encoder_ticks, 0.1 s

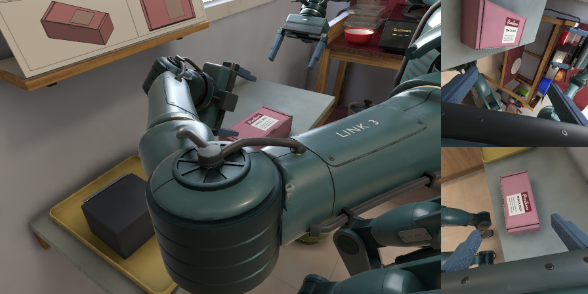R joints 99 54 -96 106 -54 59 -49, 446 -106 202, -2 67 -74, 100 2 0, 110. L joints 86 72 -91 109 -37 59 -161, 405 174 189, -4 -85 -52, 3 -52 85, 110. Torso joints 333. Base. Camera 68 621 475, 54 -61 -58, -76 -65 -2
3173,2662,955,3250,1431,2715,1495,110,3024,2868,1015,3293,1624,2716,219,110,333,0,0,2048

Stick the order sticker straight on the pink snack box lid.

done
